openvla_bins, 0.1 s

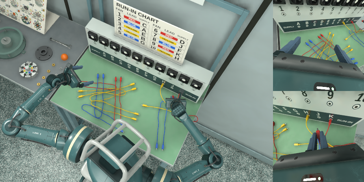R 216 44 1595, 0 -26 96, 100 6 2, 11. L -291 -93 1559, 67 -20 72, 58 75 -33, 110. Base. Camera 1593, 4 -43 -90

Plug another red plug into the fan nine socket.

133 122 129 130 137 145 0 128 128 128 128 128 128 255 128 128 128
